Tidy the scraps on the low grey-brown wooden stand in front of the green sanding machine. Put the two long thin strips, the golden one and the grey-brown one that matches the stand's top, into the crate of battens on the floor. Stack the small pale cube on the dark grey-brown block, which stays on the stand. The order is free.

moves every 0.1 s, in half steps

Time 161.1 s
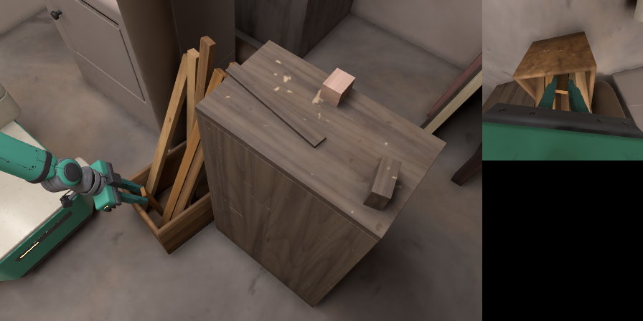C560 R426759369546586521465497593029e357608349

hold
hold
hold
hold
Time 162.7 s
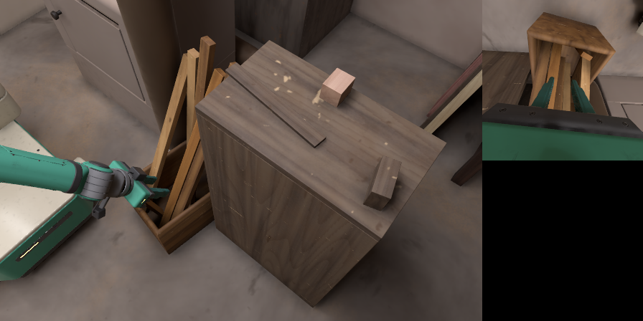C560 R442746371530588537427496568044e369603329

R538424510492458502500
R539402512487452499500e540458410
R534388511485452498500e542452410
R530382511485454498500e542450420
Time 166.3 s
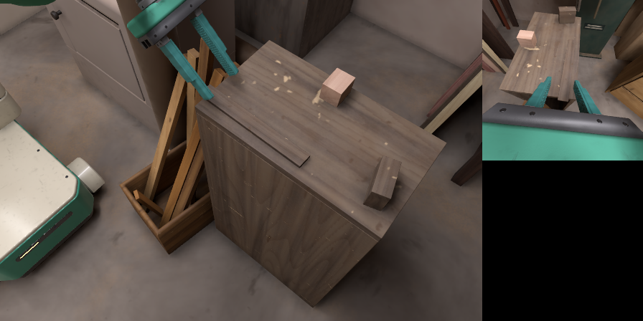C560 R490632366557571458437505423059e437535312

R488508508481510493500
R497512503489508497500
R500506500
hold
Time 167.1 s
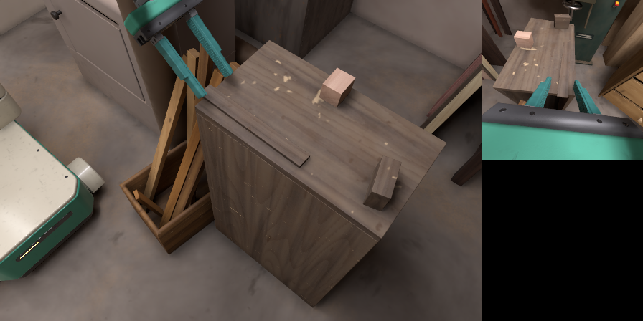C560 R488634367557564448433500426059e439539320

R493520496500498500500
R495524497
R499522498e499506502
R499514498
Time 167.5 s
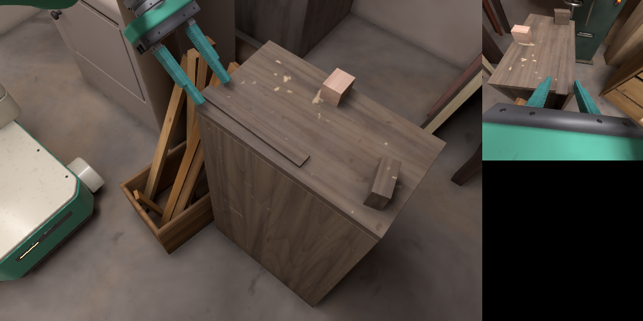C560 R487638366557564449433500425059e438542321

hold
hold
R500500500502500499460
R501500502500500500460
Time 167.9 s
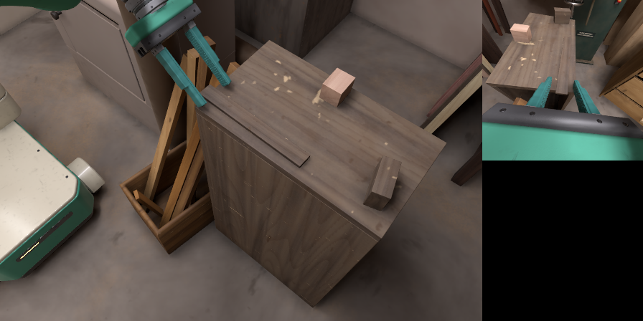C560 R487639366557564449433500425041e438542321

R498500501500500500460
R500500500
R502498499
R502490499
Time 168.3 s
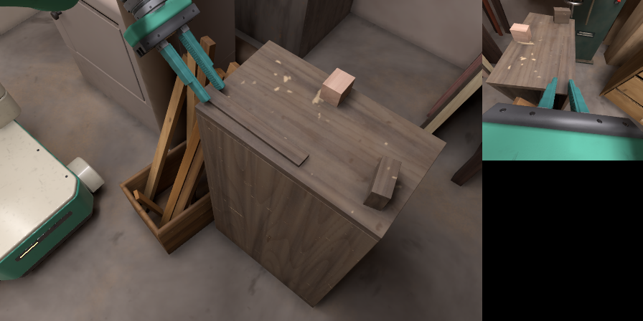C560 R487639366557564449433500425029e437542321

R502478499
R502460499e508474492
R500448500e509466489
R498446501e507470488
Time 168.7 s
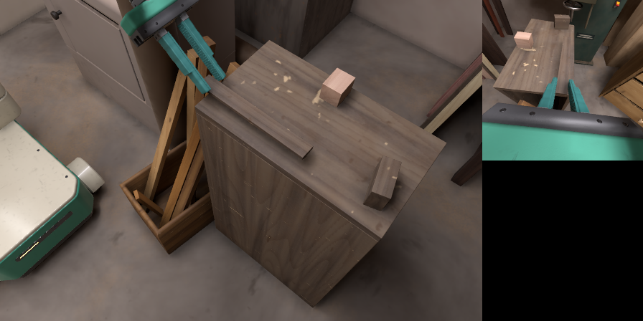C560 R487633366558564449434501425029e439537318

R500452500e506474490
R500470500
R499486498
hold
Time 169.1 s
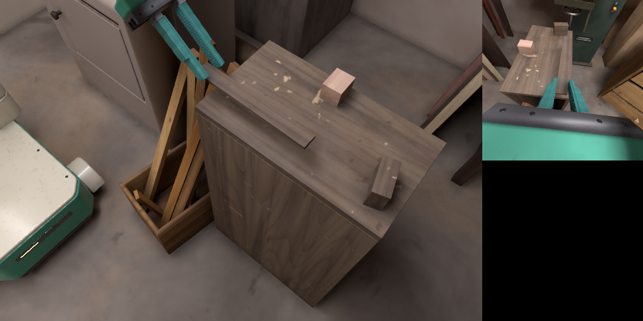C560 R487624366557564449434500425029e440533317

hold
hold
R481510491509506502500
R459524480518514505500
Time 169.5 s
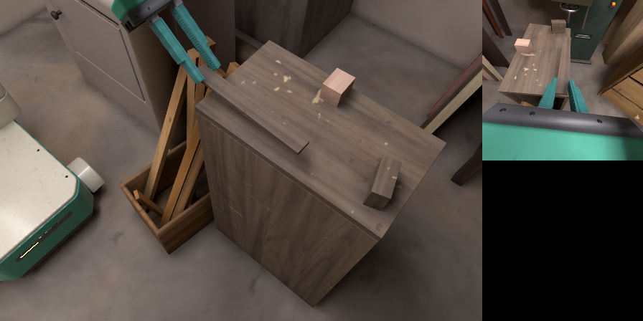C560 R484626364555567450431503428029e439534315

R440542471530520511500e458530431
R426560471541526514500e439540413
R421580476548530516500e420554404
R424598486553530519500e404564408
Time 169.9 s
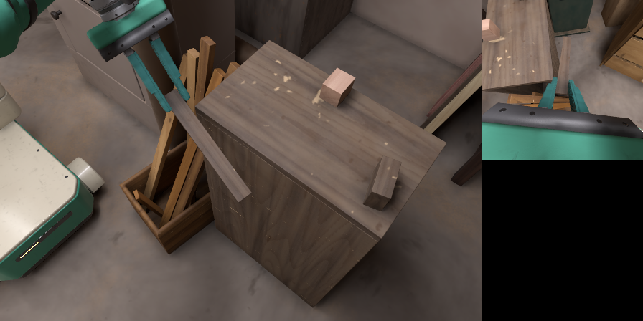C560 R468641359538586465417515446029e426544298

R432608496553526521500e399564420
R439610504553524521500e397564435
R447612512551524521500e400564453
R453614517549524520500e407562470
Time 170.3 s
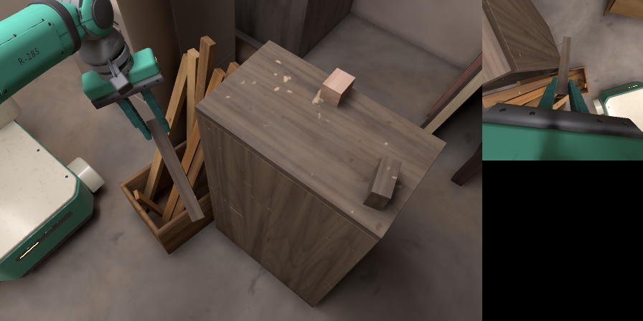C560 R456665361520598496406518470029e404558284

R458614520547522520500e417560485
R460614521545524521500e425558500
R462614521543526519500e437558513
R462612521541528520500e444558524
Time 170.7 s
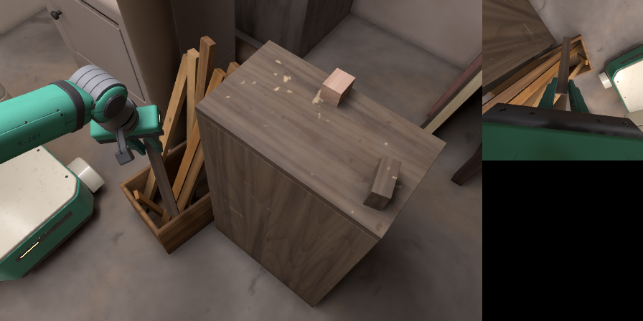C560 R447690366507596526401509494029e388571284

R464612520538528519500e450560537
R466612520536532517500e450566551
R469612517533534514500e443574565
R475612515530538511500e438580583
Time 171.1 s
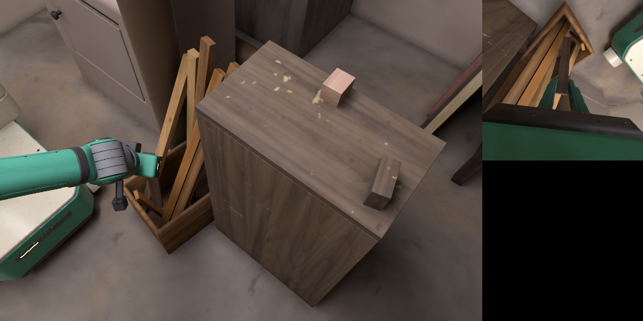C560 R440715370505586551402495519029e377586295

R483610513526542505500e434580601
R486608510522546498500e441574618
R488598508515548494500
R490586509506548492500
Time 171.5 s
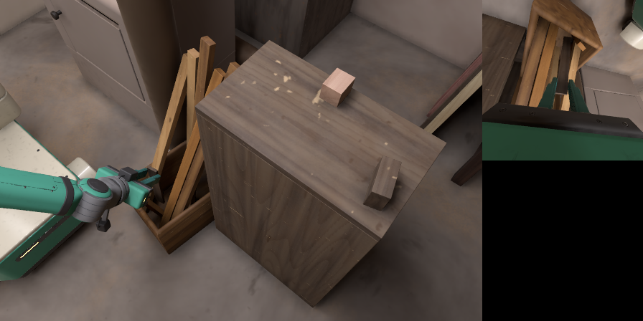C560 R437736373526576559414490550029e364602320

R491574506499546490500
R487560506497542488500
R486546504494538491500
R488534503492532494500
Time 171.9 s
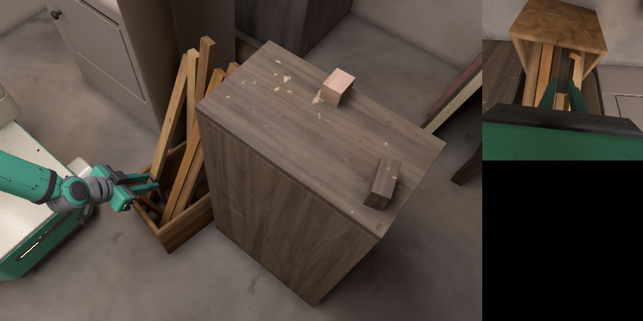C560 R434748374547575546433497574029e359607340

R492522500495524495500
R492514500497516497500
R496508501498508499500
hold
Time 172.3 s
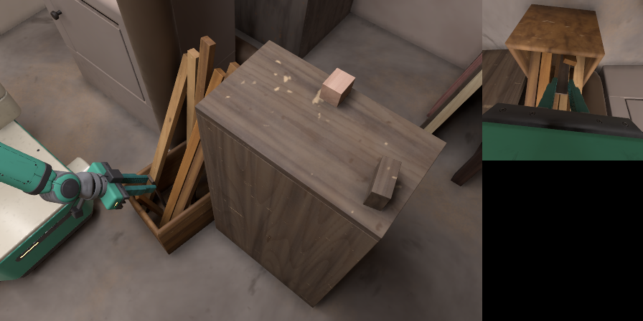C560 R433751375553575539441500580029e358608346

hold
hold
hold
R502498499500500500515
hold
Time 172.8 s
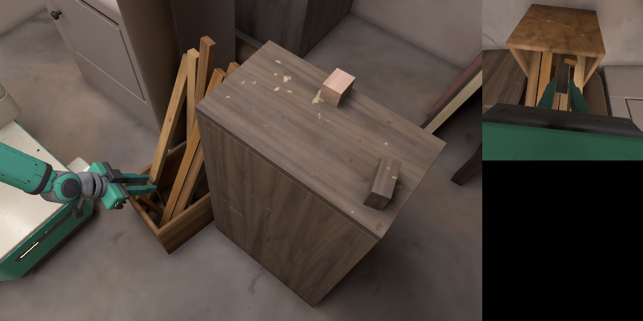C560 R433751374553575539440500580031e358608346

R500500500
hold
hold
hold
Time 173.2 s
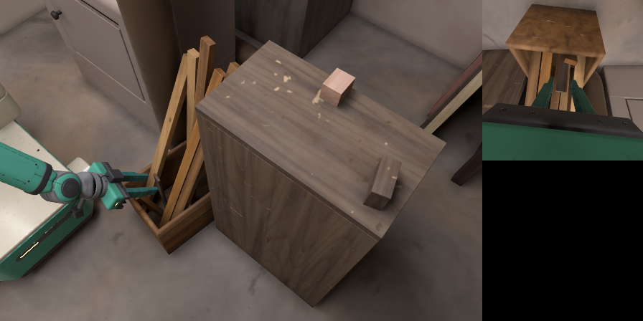C560 R433751374553575539440500580044e358608346

hold
hold
hold
R514488505502488499500
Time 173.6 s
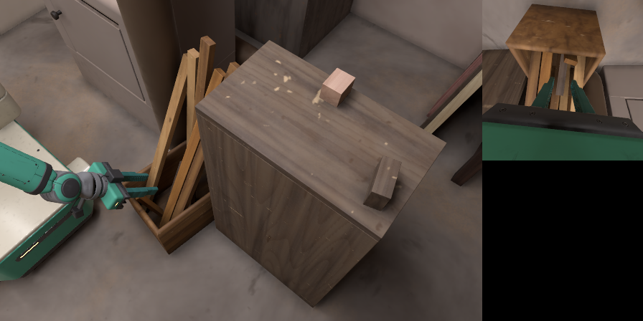C560 R433751375553575540440500580044e358608346

R530474511502474499500
R539460512502466501500
R539450514502462501500e522488436
R537444515500458500500e529484430
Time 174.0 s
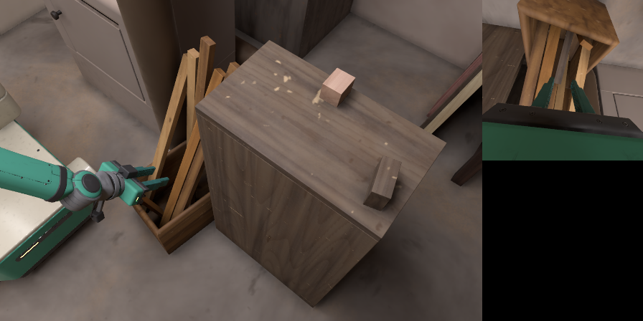C560 R442741377540575553421499561044e362606336

R538428519498456499500e521480426
R539414522495456497500e522476419
R537402523490456494500
R535390523489456491500
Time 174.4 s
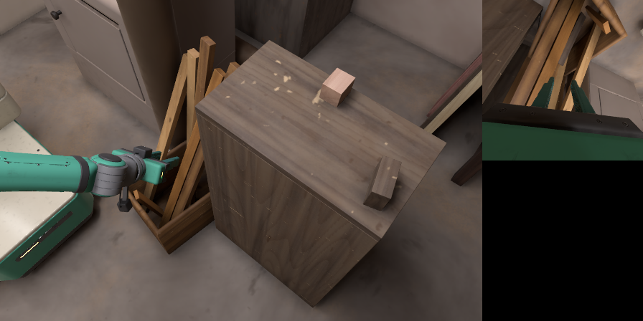C560 R450722382524578558406505532044e368600318

R531384523489458489500
R531382523486462487500e554444417
R531380523486464485500e557440428
R532380520485466483500e553444444
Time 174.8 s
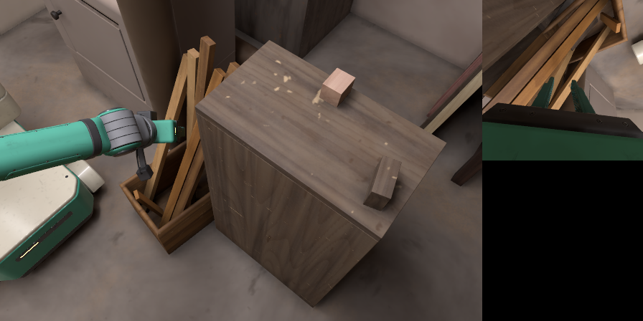C560 R457697386517582554402518503044e378588300

R538382517485470483500e552446457
R543384513483472484500e559444465
R548386510481474484500e565442474
R554388506480476487500e572438482
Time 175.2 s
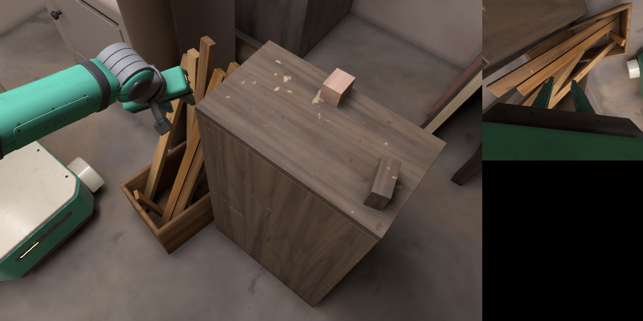C560 R466672388517588545406528480044e390576291

R560392500478476487500e580432490
R567396496475478486507e585426500
R575400494474480487500e589420509
R582406490472480487509e590416519
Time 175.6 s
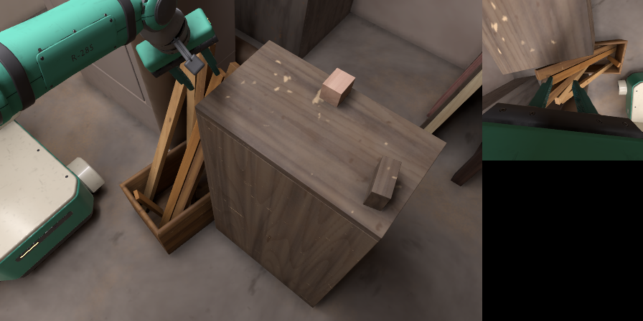C560 R482649387519593530414531459060e409560290

R589412484470480488500e589414530
R596420478468482488510e585412539
R601428474465484487500e580414551
R606436471463484487509e575420560
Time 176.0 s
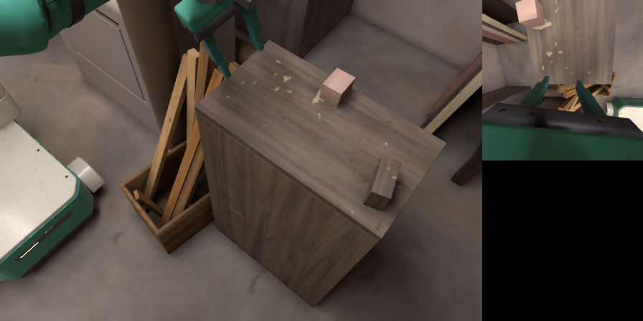C560 R503632382525596509424526441079e428541298

R611444467461484488500e567428571
R617450464459486488505e561436581
R616458462459486488500e553446589
R616466462460486490500e544460594
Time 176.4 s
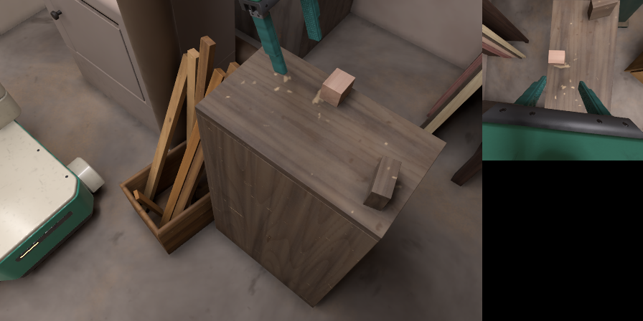C560 R528622374533593484433511427084e441526315

R602484464464490491500e531482589
R585506469473492491500e520504580
R559526473481494493500e508518558
R535536482490498494500e502524539
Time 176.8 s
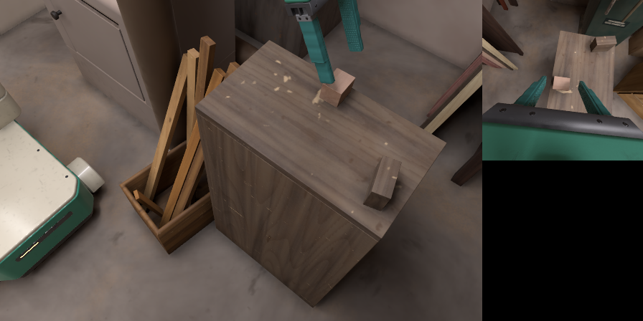C560 R544624368538587469437500422084e446526333

R516530489
R505520495
hold
hold
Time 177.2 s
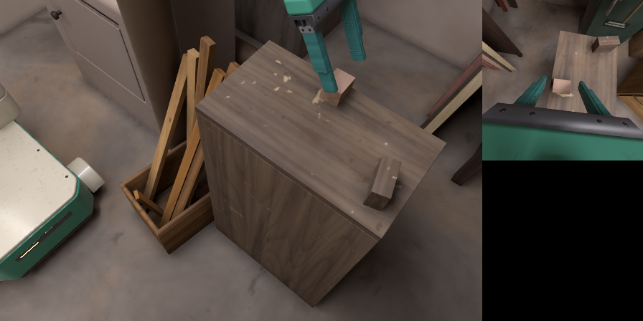C560 R546627367539587469437500422084e446529336

hold
R500516500500498500500
R498530501
R496538501
R498540499
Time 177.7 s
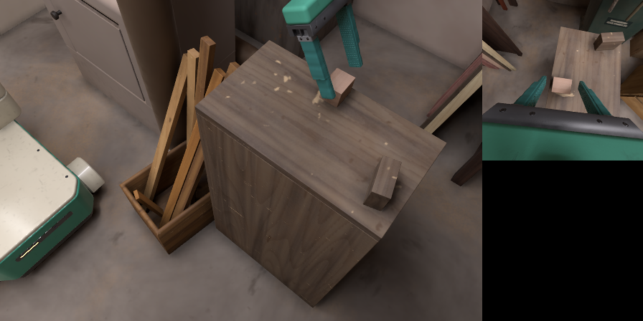C560 R545632367539587469437500422084e445532337

R500534500
R500526500500498500500
R500514500
R500506500
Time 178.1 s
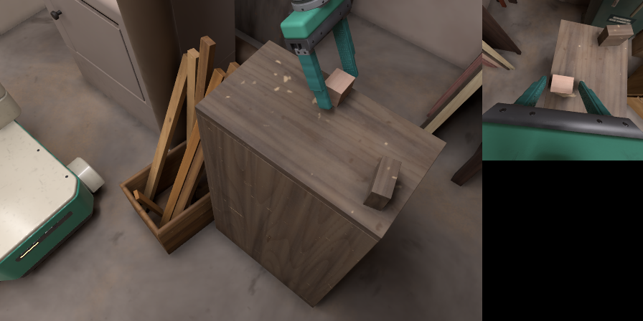C560 R545638367539587469438500421084e444536340

hold
hold
R500500500500500500460
R500500500500500500460
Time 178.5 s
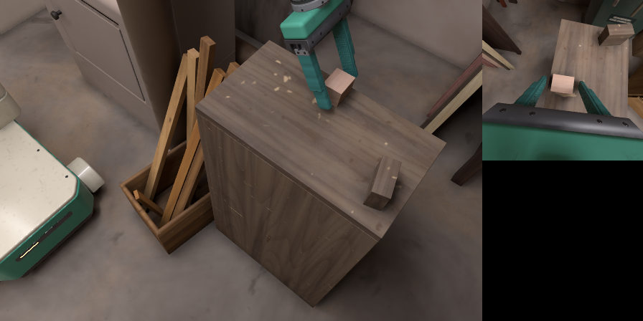C560 R545638367539587469438500421072e444536340

R500500500500500500460
R499500498500500500460
R499498498500500500490
R500488500500500500490e503486497
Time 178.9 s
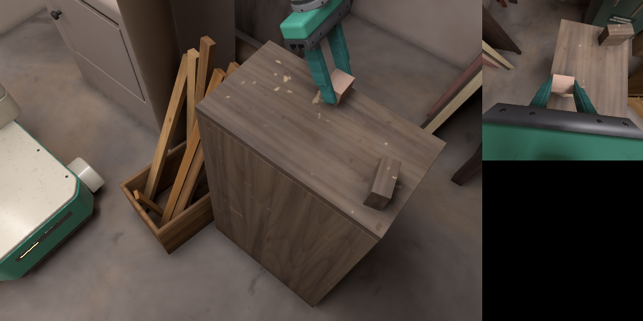C560 R545638367539587469438500421049e444536340

R500476500500500500490
R500456500
R500444500
R500440500
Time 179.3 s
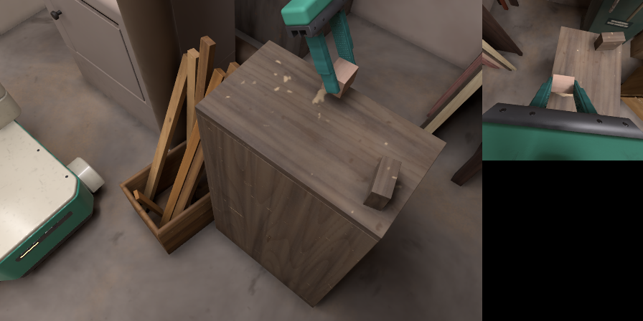C560 R545630367540587469438500421049e446530336

R499448498e508464483
R500466500
R500484500
hold
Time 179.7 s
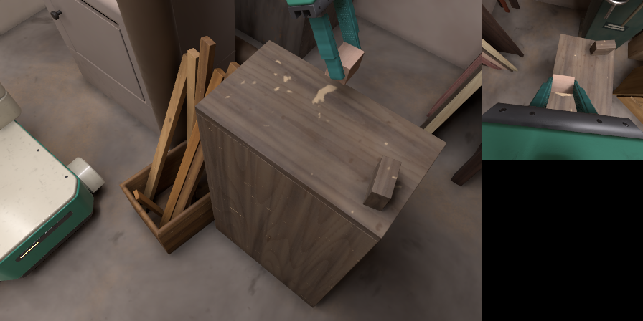C560 R545622367539587469438500421049e446525333

hold
hold
R504498484
R508496467500498500500
R513494449500494500500
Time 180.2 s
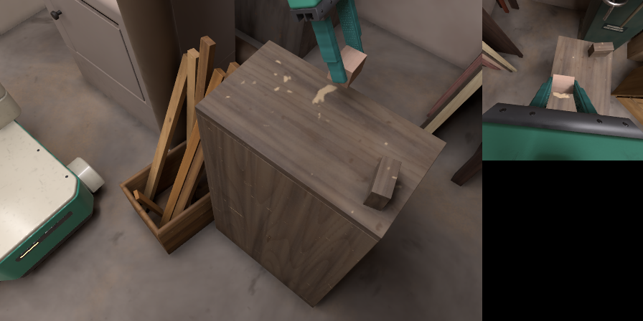C560 R546622363539587469438500421049e446525331

R517494439500492500500
R518494429500492500500e489490451
R518494422500492500500e488490449
R518494421500490500500e486494450
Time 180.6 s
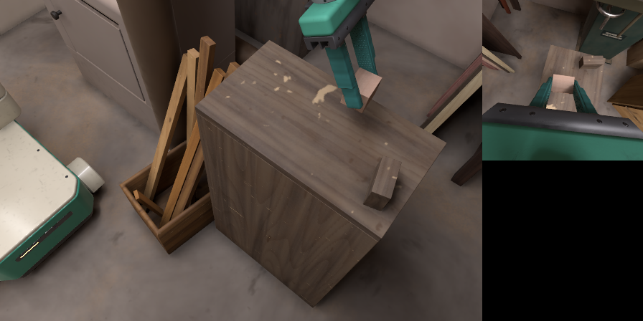C560 R550620348541587472443500417049e444524321

R518498421500490500500e485498454
R518498422500492500500e485500461
R517500427500494500500e487500466
R514500436499494498500e488502472
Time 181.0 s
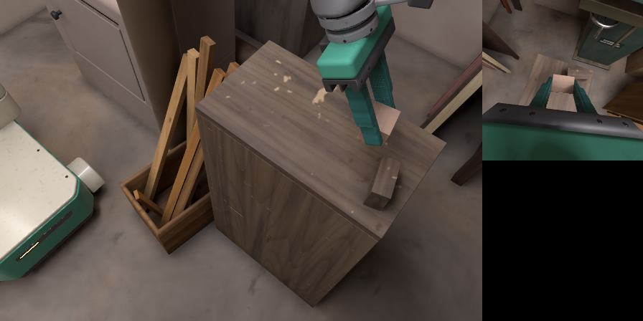C560 R553620331543587475449500414049e441524312

R513502442499494498500e490504478
R513504449500494500500e491506484
R510506454500494500500e492506488
R507512465
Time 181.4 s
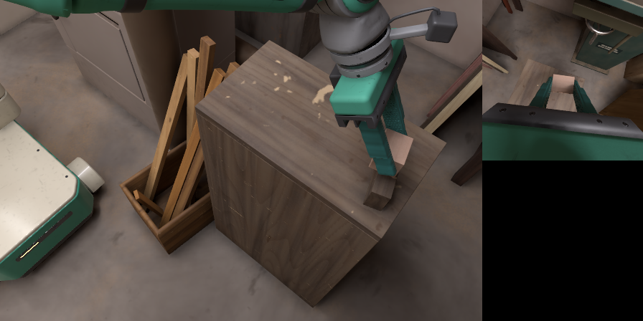C560 R556621320544587476453500412049e439525308

R506518476
R504520491
R501516498
R499510504500498500500
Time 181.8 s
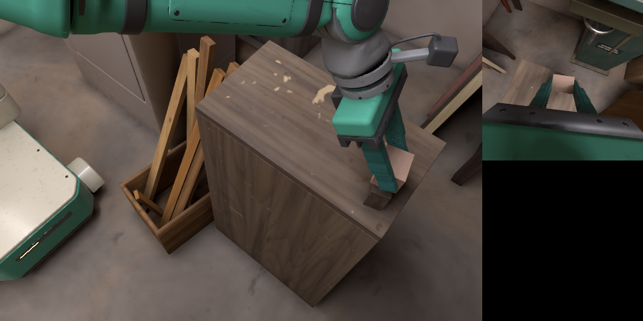C560 R557625317544587477453500412049e438528309

R501506502
hold
hold
hold
R500498500500500500524
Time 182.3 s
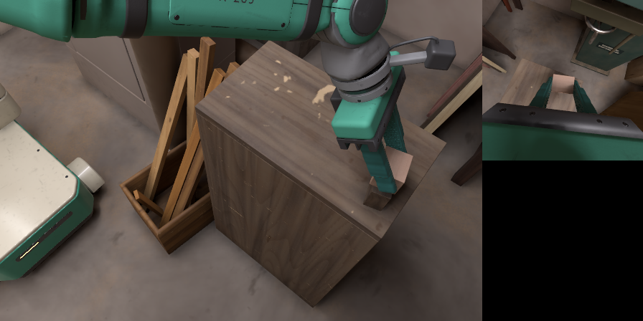C560 R557626317544587477454500411049e438528309

hold
hold
hold
R496496501
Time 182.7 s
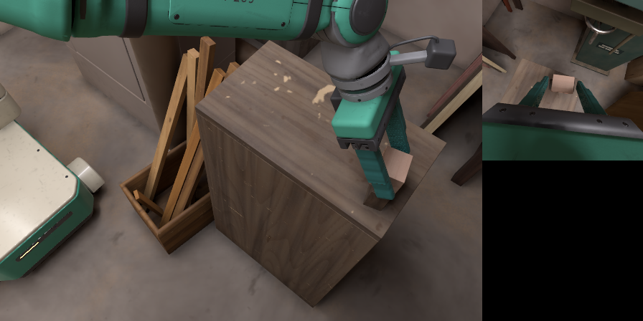C560 R557626317544587477454500411073e438528309

R489486505
R477472508500500500516
R467460515e488464458
R462450521500500500540e488456456
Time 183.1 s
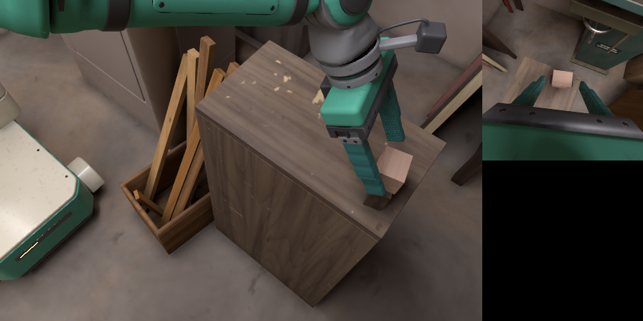C560 R552620319545586477454500411089e436523303

R453444525501500502534e485454454
R451444526501500502510e485458459
R456452522e487464466
R462464521e489472476
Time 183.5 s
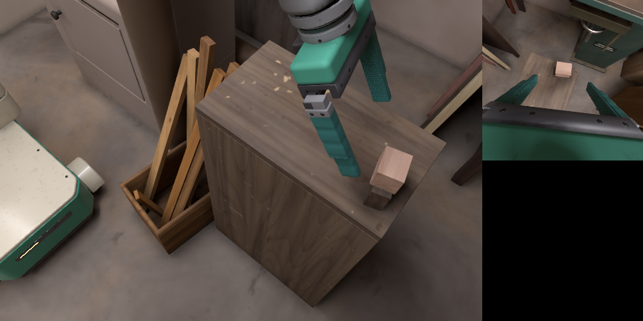C560 R542609324545586477454500411128e433514293

R469474515e491478482
R478484510
hold
hold
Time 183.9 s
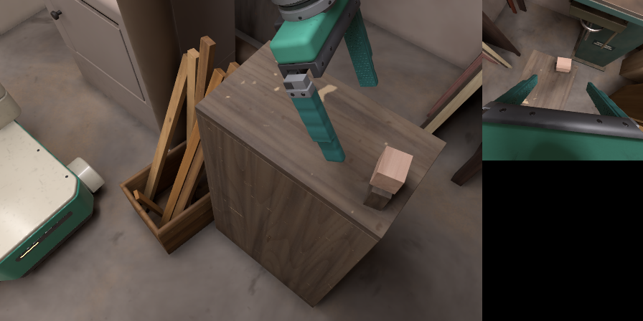C560 R538605326545586477454500411128e431511290

R500500500
hold
hold
hold
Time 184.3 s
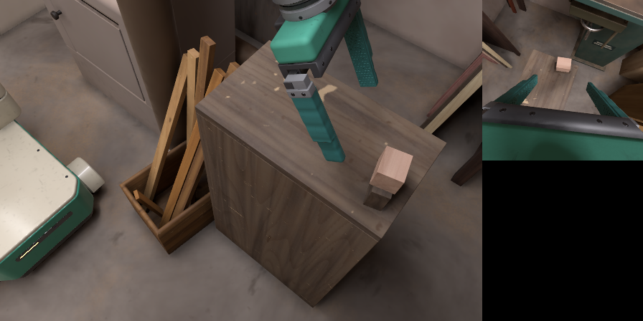C560 R538605327544587477454500411128e431511291

hold
hold
hold
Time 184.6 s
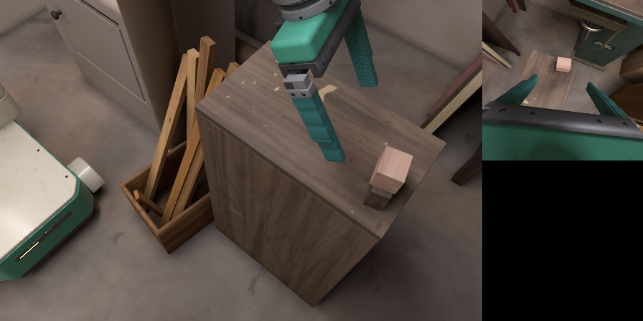C560 R538605327544587477454500411128e431511291

hold
hold
hold
hold
hold
hold
hold
hold
hold
hold
hold
hold
hold
hold
hold
hold
hold
hold
hold
R500500500
R501500498
hold
hold
hold
hold
hold
hold
hold
hold
hold
hold
hold
hold
hold
hold
hold
hold
hold
hold
hold
hold
hold
hold
R499500502
R501500504
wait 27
R498498499
hold
hold
hold
hold
hold
hold
hold
R500500500
hold
hold
hold
hold
hold
hold
hold
hold
hold
hold
hold
hold
hold
hold
hold
hold
hold
hold
hold
hold
hold
hold
hold
R500500500
hold
R501500502
hold
hold
hold
R500500500
R499500498
hold
hold
hold
hold
hold
hold
hold
hold
hold
R500498500
hold
R499500498
R499500498
hold
hold
R500500500
R501500502
done
